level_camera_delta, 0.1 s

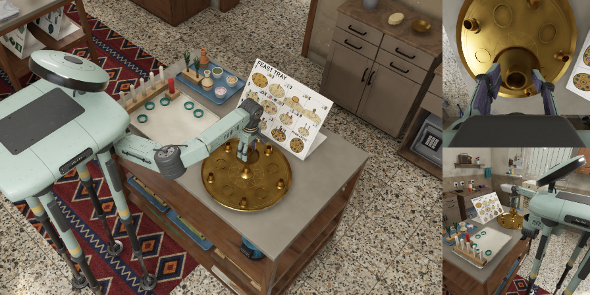R 118 1419 1134, 0 100 0, 67 0 74, 60. Base. Camera 2377, 0 78 63, 100 -1 0

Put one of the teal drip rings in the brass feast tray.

R500485500500500500500 B500500500
